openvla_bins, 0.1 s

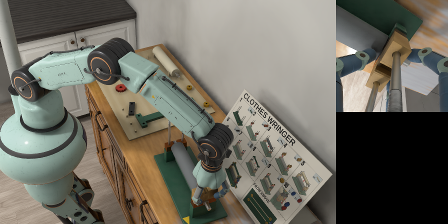R 117 249 1120, -2 69 72, 35 68 -64, 50, tips 0 -33 146, 28 16 146, -28 17 146. Base. Camera 1061, 1 -74 -67

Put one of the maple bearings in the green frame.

128 119 120 128 128 128 89 128 128 128 128 128 128 128 128 128 128 128 128
